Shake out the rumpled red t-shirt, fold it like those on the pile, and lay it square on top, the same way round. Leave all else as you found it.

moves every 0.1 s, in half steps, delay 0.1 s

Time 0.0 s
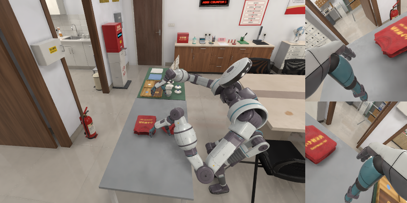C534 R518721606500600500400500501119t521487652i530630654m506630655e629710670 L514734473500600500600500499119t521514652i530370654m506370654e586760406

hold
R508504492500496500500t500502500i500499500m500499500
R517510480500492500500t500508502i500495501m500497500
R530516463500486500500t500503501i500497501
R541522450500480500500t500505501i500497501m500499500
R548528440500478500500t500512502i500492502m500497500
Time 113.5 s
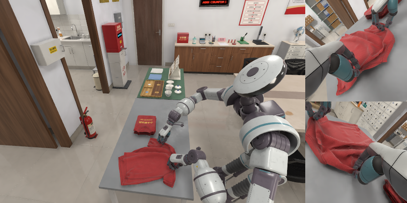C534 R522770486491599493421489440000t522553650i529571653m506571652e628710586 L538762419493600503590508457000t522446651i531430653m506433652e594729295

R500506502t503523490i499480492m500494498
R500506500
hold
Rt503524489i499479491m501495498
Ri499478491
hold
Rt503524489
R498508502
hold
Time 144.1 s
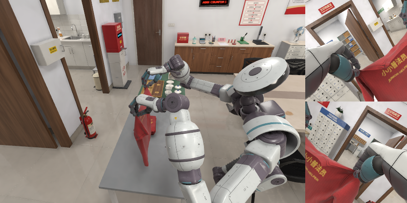C534 R490631486450586491415450484000t519555651i526569654m505566653e581670575 L480631410455587522577550461000t522446651i531430653m506433652e547677307

R414502508500496502500 L412500509502506502500e486502523
R416504508498496502500 L412500509502506502500e484502525
R418500510499496504500 L414498508503506504500
R418504510 L416502508501506504500
R418500510501498504500 L416498508501506504500
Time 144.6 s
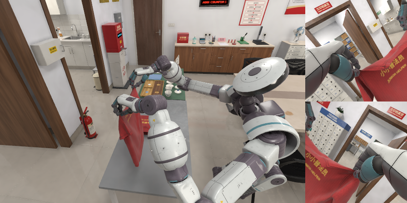C534 R469632487450586488416449482000t519555651i526569654m505566653e574672568 L458631413457586526575550457000t522446651i531430653m506433652e542677314

R418504506501496504500 L414500508501506504500
R418504508 L416502508503506504500
R418504510499498504500 L416504508503504504500
R415506510499498504500e467504463 L412506509503504504500
R407514511499498504500 L406512510503504504500
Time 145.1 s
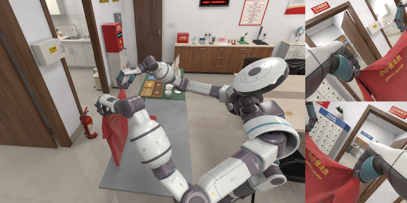C534 R447633489449585487417448479000t519555651i526569654m505566653e567670561 L436632414457586529572552453000t522446651i531430653m506433652e536676323

R401522512499498504500 L402522508503502506500
R401528512499498506500 L400530509501502506500
R411534511 L410536509501504504500
R429536510501498504500 L428538506501504504500
R457542507501498504500 L456544503501502504500e496512515
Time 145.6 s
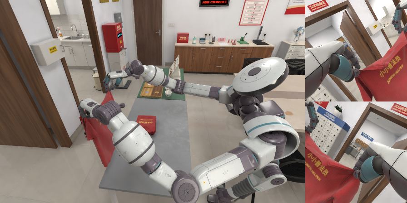C534 R423640491448584485419446478000t519555651i526569654m505566653e559670550 L412638417457584532569554451000t522446651i531430653m506433652e530674336

R484548503500496502500 L484548501500504502500e504520497
R508564499502496498500 L508562497498506498500
R524574496501496496500e521546517 L524574496497508496500
R534584496503496493500e528552522 L532584495495508495500
R537584494503496493500e530548523 L536580494495508495500
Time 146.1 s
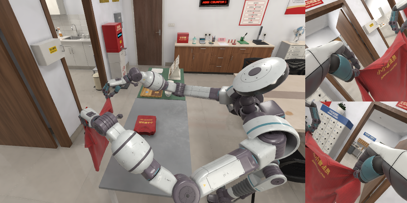C534 R422656491450585484419448475000t519555651i526569654m505566653e560677550 L411654417459585533566552447000t522446651i531430653m506433652e532680336

R539576493503494493500e528540524 L539574493495508495500
R541568493503492491500 L543568493495508493500
R548562494503490491500 L547564490495508493500
R551560491503490491500 L549560492495510495500
R555562491503490491500 L555560489495510495500
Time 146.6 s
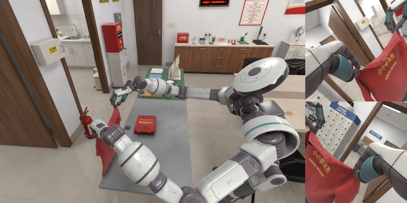C534 R434675490456588484417453468000t519555651i526569655m505567653e568688556 L422673415465588531565547440000t522446651i531430653m506433652e539691327

R557558490503490491500 L559558490497510494500
R561556492503490491500 L561556490497508494500
R565556489503490491500 L563554491495510493500
R567554489503490491500 L565552489495510493500
R567556489505490491500e538524524 L565554489495510495500e537518455
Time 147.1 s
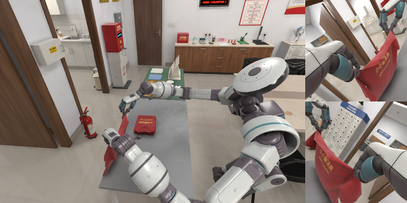C534 R450690487463591483418459461000t519555651i526569655m505567653e578695564 L438688413471591530561541433000t522446651i531430653m506433652e548700317

R567554491505490491500e538522522 L567554489495508495500
R567554489502490489500 L567554489495508493500
R565552489502490489500 L567552491497510492500
R565556491503490491500 L565556491495510495500
R563556489503492491500 L563556491495508495500
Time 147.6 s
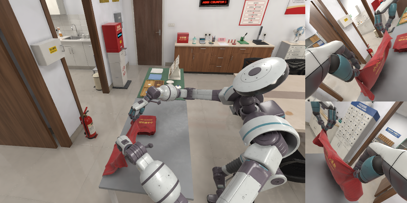C534 R468704485471594484419467452000t519555651i526569655m505567653e589700571 L456702410477593528558536427000t522446651i531430653m506433652e559705306

R563554489503494491500 L563556491495506493500
R561552488505494491500 L561556490495506493500
R561554490505494491500 L561556490493506495500
R561556490505496491500 L561554490493504495500
R561556492505496493500 L563554489493504495500
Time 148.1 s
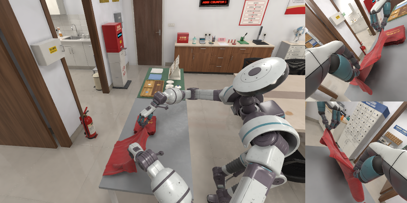C534 R484719483478596486419473447000t519555651i526569655m505567653e599704576 L473717408482595524555530422000t522446651i531430653m506433652e569709298

R563554489503496493500 L563554489493504495500
R563554489503496493500 L563554491493504493500
R565554489505496491500 L563554491493504493500
R563552489505496491500 L563552491493504495500
R563552489505496493500 L565552489493504495500
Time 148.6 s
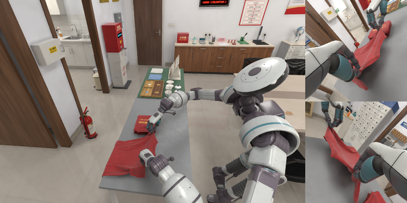C534 R501733480484598489419480444000t519555651i526569655m505567653e609707581 L489731406487597519554523419000t522446651i531430653m506433652e580710290

R565550489505498493500 L567550489495504495500
R567548491505498491500 L567550491495504495500
R569548489505498491500 L568548493493504495500
R569548489505498491500 L569546490493502495500e532484474
R569546489505498493500 L569544489493500495500
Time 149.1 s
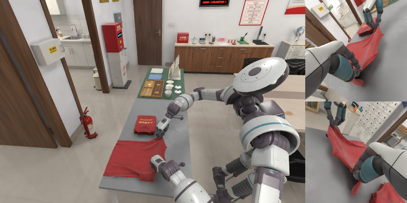C534 R519746478490599492420487442000t519555651i526569655m505567653e618709584 L507744403491599514552516416000t522446651i531430653m506433652e590709283

R571544488505498493500 L571542488495500495500
R569544489505500493500 L571542488495502495500
R557534490505500493500 L557532490495502497500
R541524491503500493500 L542524495
R521512494 L522512496498500498500
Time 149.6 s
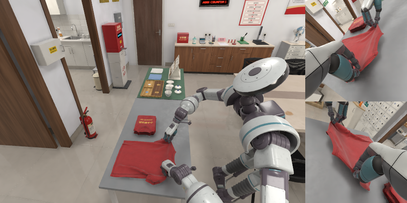C534 R536756476495600496419494441000t519555651i526569655m505567653e627711586 L524754401494599510552511416000t522446651i531430653m506433652e600705277

hold
hold
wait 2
L500500500
R502500500
L502500500
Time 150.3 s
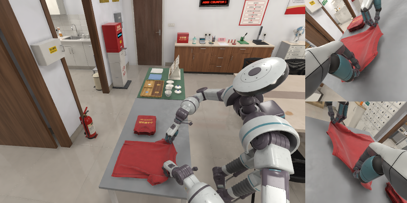C534 R538757475496600497419495441000t519555651i526569655m505567653e628711586 L526755400495599509552510415000t522446651i531430653m506433652e601704276

hold
hold
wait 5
R504504501 L504504499500496500500
R508510501500504502500 L510510500500492500500
R514516500500506502500 L516518499500488500500
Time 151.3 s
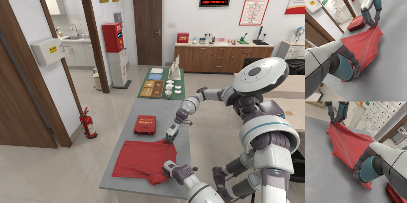C534 R538758475496600497419495441000t519555651i526569655m505567653e628711586 L526756400495599509553510416000t522446651i531430653m506433652e601704276

R516520499500508502500 L520522499500486500500
R518522499500508500500 L522526496500486502500
R518524499500508500500 L520528497500484502500
R516528499502506500500 L518528497498486500500
R514528500502506500500 L516526499498488498500
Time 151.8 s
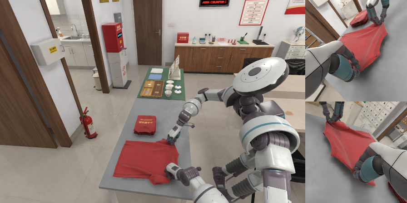C534 R542763475495600497415494447000t519555651i526569655m505567653e632713585 L531761400493599508563511423000t522446651i531430653m506433652e607707275

R512524498 L512522498498490498500
R508516499500504500500 L508518499498492498500t504475489i498518493
R504510499t505517493i503483493m501496498 Lt502484493i498513495m500503499
R502504500t504500499i503496497m501503500 Lt501500499i498502499m500497501
Rt502487502i503505499m501508501 L500500500t500512502i499495501m500492502
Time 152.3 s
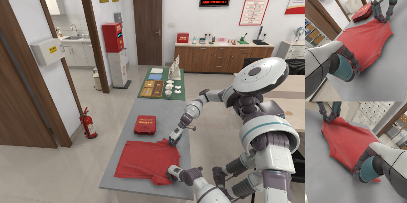C534 R545768475495600497413494450000t519555651i526570655m505567653e635716585 L534767400494600506569509428000t522446651i531430654m506432652e609711276

Rt501485503i501506500m500508502 Lt500514502i499494501m500492502
Rt501485503i501506501m500507502 Lt501515503i500494502
Rt500494501i501503501m500502501 Lt500506501i500497501
Rt500499500 Lt500501500
Lt500499500m500499500
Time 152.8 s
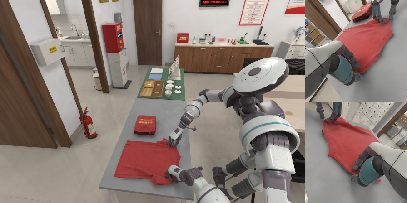C534 R545768475495600497413495450017t521539654i530576655m506576655e635716585 L534767399494600506569509428017t522461654i530424655m506424654e609711276

R500498500t500497500i500504500m500504500 L500498500t500503500i500496500m500496500
R500496500t500499500i500501500m500501500 L500496500t500501500i500499500m500499500
R500492500t500496500i500504500m500504500 L500492500t500504500i500496500m500496500
R500490500t500499500i499500500m500500499 L500490500t500501500i500500499m500499500
R500482500t500496500i500504500m500504500 L500482500t500504500i500496500m500496500
R500470500t500499500i500501500m500501500 L500470502t500501500i500499500m500499500
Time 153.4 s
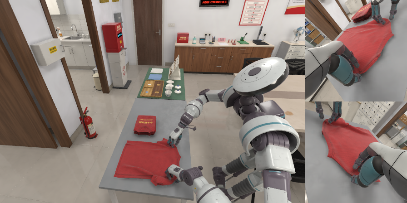C534 R545767475495600497413494450022t521537653i530579655m506579655e635716585 L534765399494600506569509428023t521463653i530421655m506420654e609710276

R500450500t500496500i500504500m500504500 L500450500t500504500i500496500m500496500
R498436502t500499500i500501500m500501500 L498436498500502500500t500501500i500499500m500499500
R488424512498500502500t501496500i500504500m500504500 L488424490500510500500t500504500i500496500m500496500
R475420522499500504500t501499500i500501500m500501500 L477420484500518500500t500501500i500499500m500499500
R465426534499500504500t500496500i500504500m500504500 L469426475500522500500t500504500i500496500m500496500
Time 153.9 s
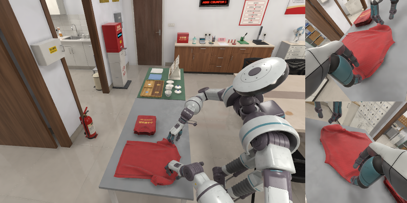C534 R544753476494600497413494450028t521534653i530583655m506582655e632710587 L533752399494600506567509426029t521467653i530417655m505417654e606704274

R462438539498500502500t500494500i500506500m500506500 L471440472502522498500t500507500i500494500m500494500
R474464527t500491500i500509500m500509500 L481462481502516498500t500510500i500490500m500491500
R489486510498500500500t500492500m500508500 L490486491
Ri500504500 Li500496500
Ri500502500
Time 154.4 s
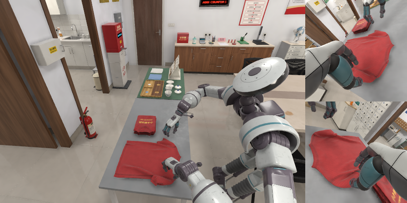C534 R537740482492600496414491450047t521525653i530592655m506592655e631703590 L528739394495600508556509417048t521476653i530407655m505408654e603693270

R502500498 L498500500
R500498488500498500500 L482500501498502502500
R496496476502496500500m500499500 L460500501498504502500
R491494459502494498500 L432502503498508502500
R487492445501492496500i500499500 L414502504497510505500
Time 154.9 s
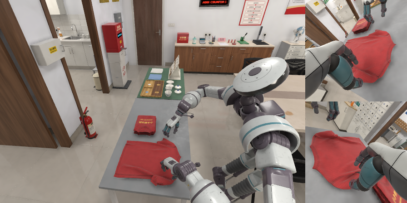C534 R537740480492600496414491449051t521522653i530594655m506594655e629704589 L524739394494600507554509417051t521478653i530406655m505407654e601695272

R485492436503492495500 L404502506497512507500
R485492434504492497500t500501500 L404502508497512507500t500499500i500501500m500501500
R485494432502492498500 L406502510497510507500
R482494430502492498500i500499500 L408502509497510507500e443524548
R480496426502490498500m500499500 L409504511497510507500e443518548
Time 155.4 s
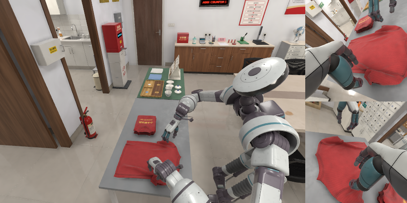C534 R533738464495600497418495443050t521523653i530593655m506593655e611713578 L500740395491599505545509411050t521477653i530407655m505407654e587706283

R477498423502488498500t500501500 L409504513497512507500
R474502419502486498500 L408508517497512509500
R471502414502484498500t500502500i500499500m500499500 L404512522497512509500t500499500i500501500
R468504408500484498500 L403516526497512509500
R464504407500484500500i500499500m500499500e430518420 L406520532498512511500
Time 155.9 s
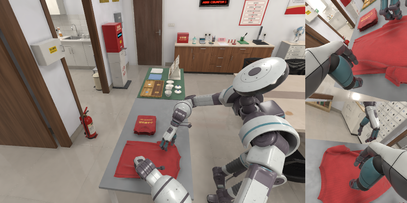C534 R528738444498600499425498434048t521524653i530592655m506592655e592719562 L475741399486599504535509407049t521477653i530407655m505408654e571711298

R464504407500484500500i500499500m500499500e434514420 L412522533498512511500
R462504407500484500500t500501500i500499500m500499500e436508419 L420524532497512509500
R463506411500482500500e441502423 L432524528497510509500m500501500
R465510415502482498500e447500426 L443526526497510509500
R468518416502484498500e450496429 L453528522497510509500
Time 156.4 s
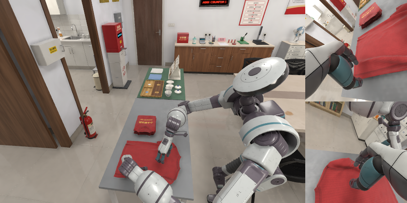C534 R519739419500600500436500424045t521525654i530590655m506591654e574721541 L453747406481598504523509403048t521476653i530408655m505408654e557714315

R468530418502486498500e446472442 L461530519499510508500
R467546422504486499500e451468447 L468534515499508506500
R466550429504486499500e452458453 L474532514499508504500
R474548443502490498500e465474459 L484532511499506504500
R481536461500492500500 L491524508501504504500
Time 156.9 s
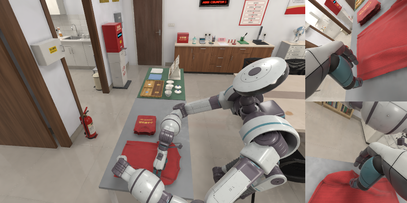C534 R511748398502600505447505415045t521525654i530590655m506591654e560714524 L443755411476597505514508401047t521476653i530408655m505408654e551715326

R492520479 L496510503
R497506494 L498502500
R500500502
hold
R500502500
